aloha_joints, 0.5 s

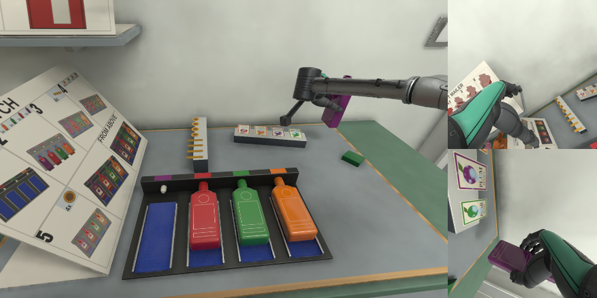R joints 114 33 -122 66 40 -68 25, 718 -404 148, 6 -88 -46, 100 7 -1, 52, tips 17 12 125, 21 80 125, 4 79 125, -13 79 121, -28 77 109. L joints 140 24 -84 71 83 -91 47, 560 80 482, 22 0 -98, -98 0 -22, 96, tips 15 12 123, 21 -106 124, 4 -106 125, -13 -107 122, -28 -104 102. Torso joints 226. Base. Head -6 29. Camera 155 -9 421, 79 -9 -60, -10 -99 1
[2.450, 0.422, -1.461, 1.246, 1.440, -1.584, 0.813, 1.00, 0.015, 0.012, 0.123, 0.021, -0.106, 0.124, 0.004, -0.106, 0.125, -0.013, -0.107, 0.122, -0.028, -0.104, 0.102, 1.993, 0.584, -2.132, 1.156, 0.703, -1.185, 0.435, 0.54, 0.017, 0.012, 0.125, 0.021, 0.080, 0.125, 0.004, 0.079, 0.125, -0.013, 0.079, 0.121, -0.028, 0.077, 0.109, 0.226, 0.000, 0.000, 0.000, -0.101, 0.501]

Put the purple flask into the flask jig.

[2.438, 0.428, -1.466, 1.257, 1.437, -1.576, 0.820, 1.00, 0.015, 0.012, 0.123, 0.021, -0.106, 0.124, 0.004, -0.106, 0.125, -0.013, -0.107, 0.122, -0.028, -0.104, 0.102, 2.102, 0.670, -2.045, 1.399, 0.907, -1.252, 0.279, 0.39, 0.015, 0.044, 0.118, 0.020, 0.063, 0.123, 0.004, 0.069, 0.123, -0.013, 0.075, 0.121, -0.028, 0.076, 0.109, 0.230, 0.000, 0.000, 0.001, -0.101, 0.501]
